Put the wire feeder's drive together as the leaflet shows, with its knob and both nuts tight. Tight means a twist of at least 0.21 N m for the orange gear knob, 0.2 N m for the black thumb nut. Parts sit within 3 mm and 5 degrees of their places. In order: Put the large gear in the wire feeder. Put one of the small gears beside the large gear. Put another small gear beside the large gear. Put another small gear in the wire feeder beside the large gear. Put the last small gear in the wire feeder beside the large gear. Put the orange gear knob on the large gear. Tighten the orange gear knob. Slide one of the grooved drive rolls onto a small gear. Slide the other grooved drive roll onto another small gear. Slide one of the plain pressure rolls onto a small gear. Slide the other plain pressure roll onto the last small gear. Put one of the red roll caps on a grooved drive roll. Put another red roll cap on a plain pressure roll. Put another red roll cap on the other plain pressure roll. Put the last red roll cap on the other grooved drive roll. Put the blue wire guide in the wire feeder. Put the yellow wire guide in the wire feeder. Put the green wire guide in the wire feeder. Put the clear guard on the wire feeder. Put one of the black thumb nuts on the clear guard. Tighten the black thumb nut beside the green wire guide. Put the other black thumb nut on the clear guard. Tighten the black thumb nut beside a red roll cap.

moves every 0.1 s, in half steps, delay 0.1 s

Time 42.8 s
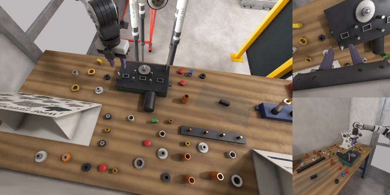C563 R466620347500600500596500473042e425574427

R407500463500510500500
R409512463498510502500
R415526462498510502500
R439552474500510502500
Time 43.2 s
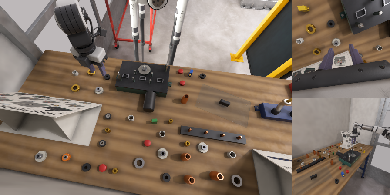C563 R446621339500600500594500466042e425577427

R465572483500508502500
R486572490498506500500
R496560498498504500500
R500534502
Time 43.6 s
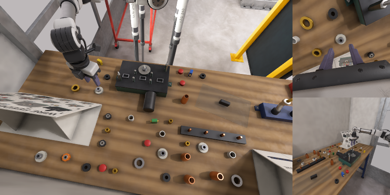C563 R439635336501600500592499461042e424583425

hold
R500500500
hold
R500504500
R502522502
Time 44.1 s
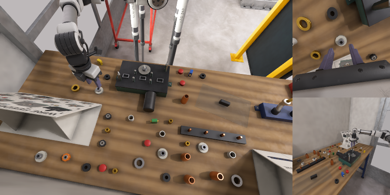C563 R439638336500600499592500460042e423586426

R502540502
R500548502
R500544500
R500536502
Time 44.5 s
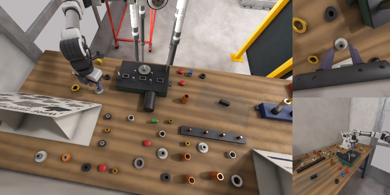C563 R439646336500600500592500460042e423590426

R500526500
R500514500
hold
hold
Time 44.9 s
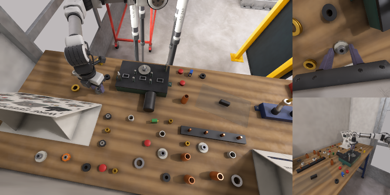C563 R440651337500600500592500460042e423592426

R500500500500500500469
hold
hold
hold
hold
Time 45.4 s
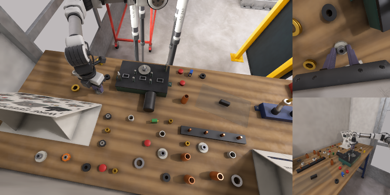C563 R440651337500600499592500460021e423592426

hold
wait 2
R500478512
R503458526
R507452552
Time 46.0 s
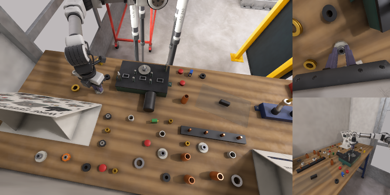C563 R440648338500600499592500460020e422590429

R514458572502500500500
R518462584
R530464581
R552464563
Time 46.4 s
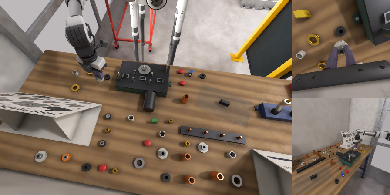C563 R443639353500600500592500460020e422585444

R573466538
R586470510
R592476491
R594478481
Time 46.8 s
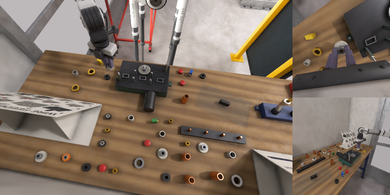C563 R459632360500600500592500460020e423580441

R593478477
R587482477
R577488480
R560498486
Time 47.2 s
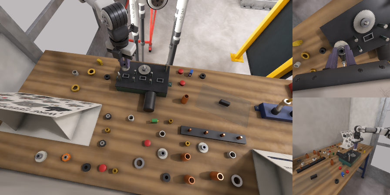C563 R476628355500600500592500460020e424576430

R540508491
R520508495
hold
hold
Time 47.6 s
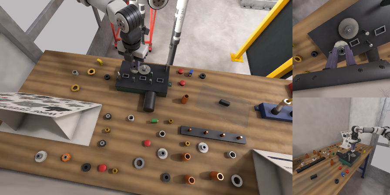C563 R486629353500600500592500460020e426575422

hold
R500502500
R498506500
R498510500
R500510500
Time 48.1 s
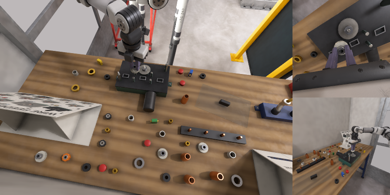C563 R486629353500600500592500460020e426575422

R500510500
R500510500
R500510500
R500510500
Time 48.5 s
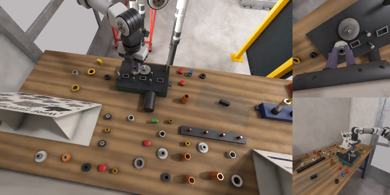C563 R485632353500600500592500460020e426577422

R500510500
R500510500
R500510500
R500510500
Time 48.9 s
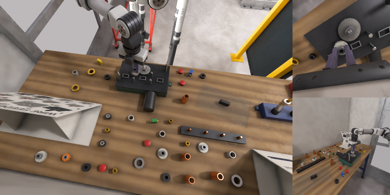C563 R485634353500600500592500460020e425577422

R500510500
R500510500
R500508500
R500508500
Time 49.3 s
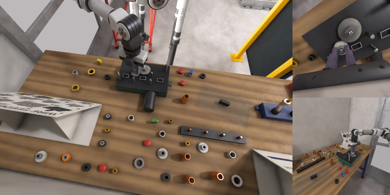C563 R486636353500600500592500460020e425579421

R500510500
R500510500
R500508500
hold
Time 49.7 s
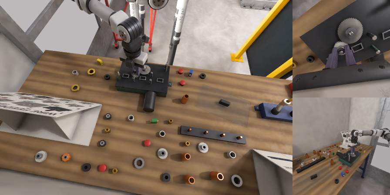C563 R486638353500600500592500460020e425579421

hold
R500500500
hold
hold
hold
R500500500500500500510
R500500500500500500509
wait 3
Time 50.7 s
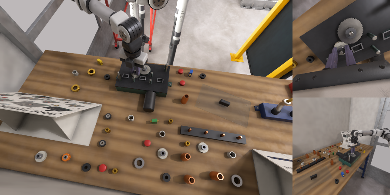C563 R486638353500600500592500460020e425579421

hold
hold
hold
R500482500
R500462500500502500513
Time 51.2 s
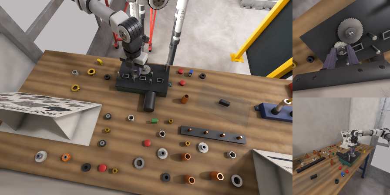C563 R486637353500600500592500460029e425579421

R498450494500510500500
R496452486500520500500
R495462474502538498500
R495474464504558498500
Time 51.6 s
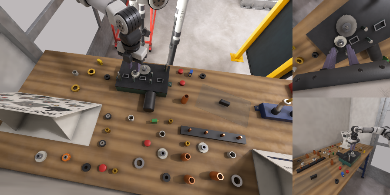C563 R485627350500600500584500446042e427573420

R493486456506572496500
R493492454506580492500
R493496454506582488500
R493498452506584484500
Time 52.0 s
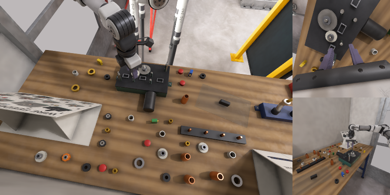C563 R483625342505600503548500412042e429570416

R493500452503584480500
R491500452501584478500
R483500452497584478500
R475500457493584480500
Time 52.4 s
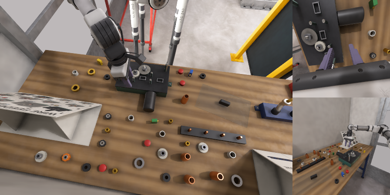C563 R481625330522597495478500402042e429571415

R465500463491582480500
R459500469489582480500
R453502475485584482500
R450502483484584486500
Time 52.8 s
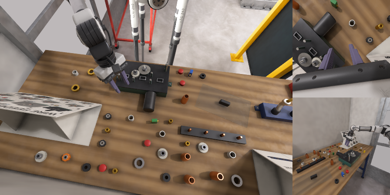C563 R472625323525593472425500434042e426570425

R446500490482584491500
R444500492480584493500e498482554
R442500494478584495500e493508540
R442500496478584497500e497504526
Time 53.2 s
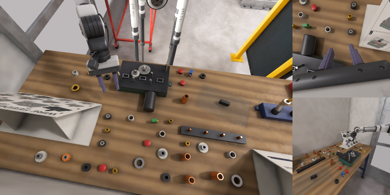C563 R460625321504586448400499491042e426567436

R440500500478584501500e496510510
R438500506480584505500e498512490
R438500512480586509500e503500470
R440502518482586513500
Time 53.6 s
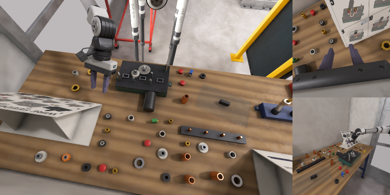C563 R448625322472578444410500544042e425569437

R443502526484586514500
R445502536486586516500
R451502543490586516500
R457502547494584516500e524492421
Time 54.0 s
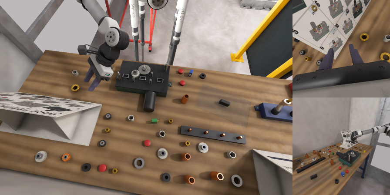C563 R436626328434567465454501589042e428567426

R461502551498578516500e526488431
R466502553502570512500e520498447
R469504551502550508500
R473504543502532504500
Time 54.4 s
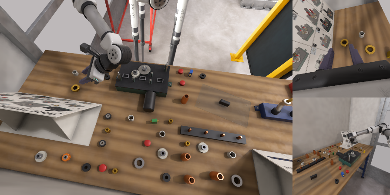C563 R427626340419558507509501600042e432566412

R483502527502516502500
hold
hold
R500500500
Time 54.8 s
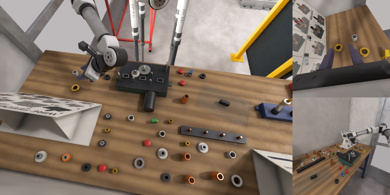C563 R425626343419557513516500599042e431566413

hold
B503503500
B508509500
B515515500
B520521500
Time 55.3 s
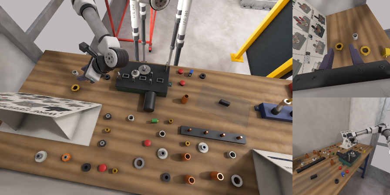C563 R427626341419558513516500599042e433566411

B525526500
B530531500
B534534500
B536537500
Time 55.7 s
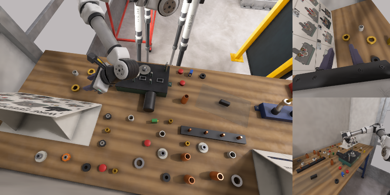C563 R439626325419557513516500599042e445566395

B538540500
B540541500
B540542500
B540541500
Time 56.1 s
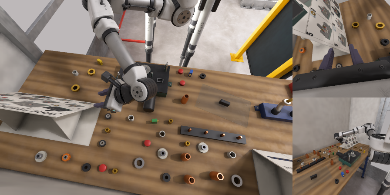C563 R452626308419557513516500599042e456566380

B538539500
B536536500
B532534500
B528530500
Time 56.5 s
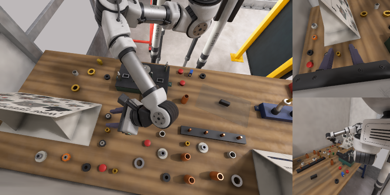C563 R467626287419557513516500599042e473566357

B524525501
B519519501
B513513500
B507507499
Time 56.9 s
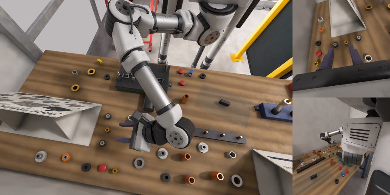C563 R474627278419557513516500599042e480566348

hold
hold
hold
hold
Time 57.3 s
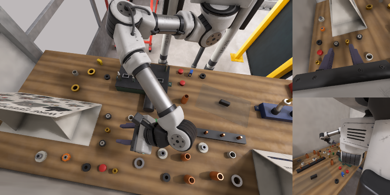C563 R475626277419557513516500599042e481566347

hold
R481504481
R461506461500500500514
R446508446
R440510438
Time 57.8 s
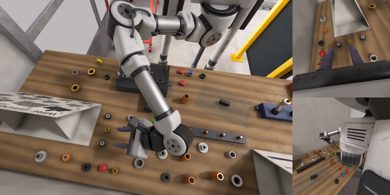C563 R469627272419557513516500599043e482568343

R434510438
R428510442
R423512452
R417512464
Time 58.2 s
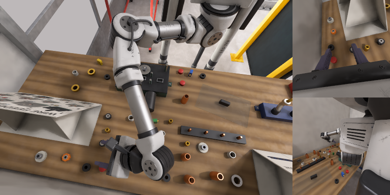C563 R457629260419558514516499599056e483572338

R411512481498498502500
R408512493
R406512505
R406512511500500502500
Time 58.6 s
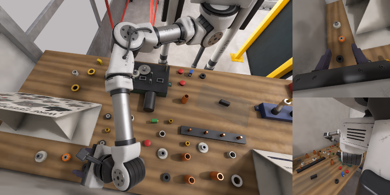C563 R438632255419557513516500599056e483576336

R408512513
R408510513
R414510514
R422510512498500502500
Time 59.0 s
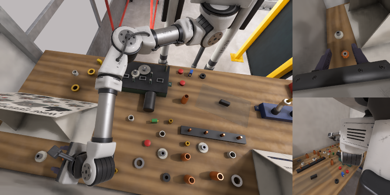C563 R416635258419556514516499599056e481581337

R438508510
R456506505
R476502503
hold
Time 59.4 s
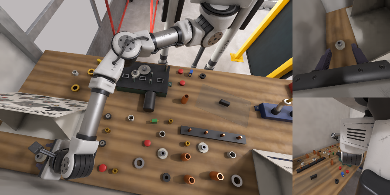C563 R404637260418556514516500599056e481585336

hold
hold
R486512502
R472526505
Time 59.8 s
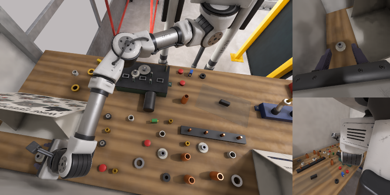C563 R403637260418556513516500599056e481585336

R464536505
R464534505
R466532507
R472526505
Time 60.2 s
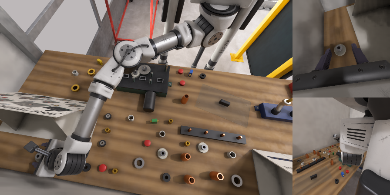C563 R396644261418556513516500599056e481590334

R478522503
R484514502
R492508502
hold
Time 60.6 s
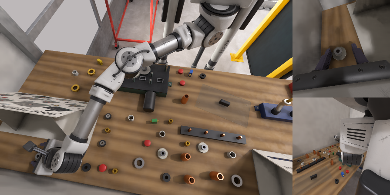C563 R392648262418556513516500599056e483595332

hold
R500500500500500500460
R498500500500500500460
R500500500500500500460
hold
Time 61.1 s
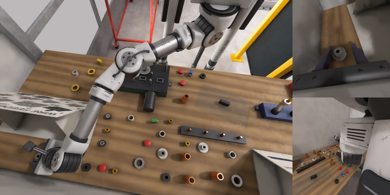C563 R391648262418556513516500599052e483595332

R500500500500500500460
R498500502500500500473
R500500500
R500500500
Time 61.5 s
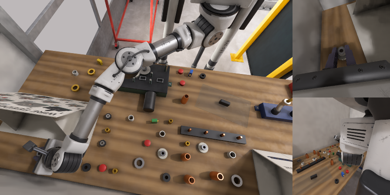C563 R391648262418556513516500599021e483595332

hold
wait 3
R508486500
R520470497
R544458495
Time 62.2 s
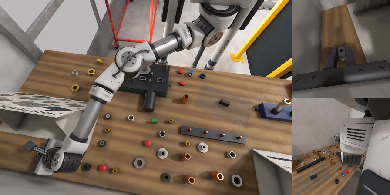C563 R393646262418556513516500599020e482592333

R568458490
R592462487
R608468485
R620472483
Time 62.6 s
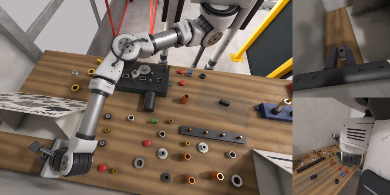C563 R409638260418556513515501599020e480583338

R623474480
R623476480
R616478483502496496500
R604484489502474486500
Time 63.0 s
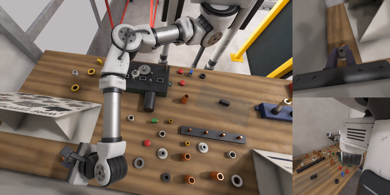C563 R432633256418556513516501599020e482578337

R592488495501448476500
R588490501503430468500e473460599
R588492503507422466500
R580494508511420468500
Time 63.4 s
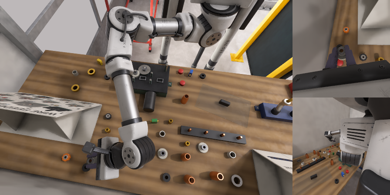C563 R455630255431570483475499597020e478569355

R570496512513418472500
R562496516515418478500
R561496520518418483500
R559494524516418488500
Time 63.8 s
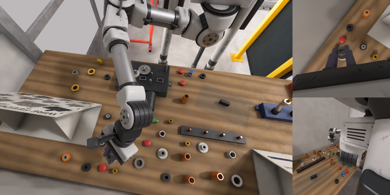C563 R468629258460583461430499571020e475569369

R557494528514418492500
R555494530510418496500
R555494530506418498500
R555492532502418498500
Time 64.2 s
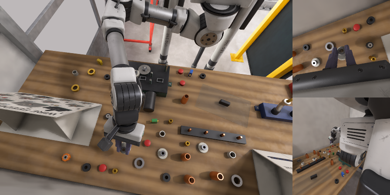C563 R480628264491589456402499519020e474574380

R553492532496418498500
R553492534490420496500
R555492534488420494500
R555490534486418490500
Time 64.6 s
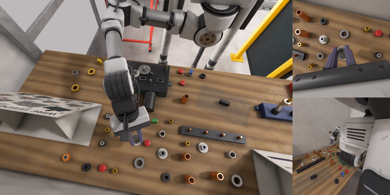C563 R492627271519588457408500460020e472584386

R555490536484418484500
R555490538483420478500
R555490540485420472500
R555488542489418468500
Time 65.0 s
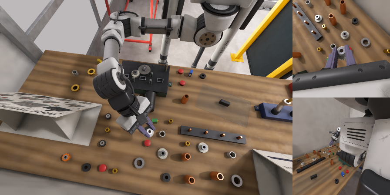C563 R504624279551580468447500415020e472599386

R555486544493418466500
R551488547499418466500
R549488549501420470500e502494428
R545490547503424482500e498446438
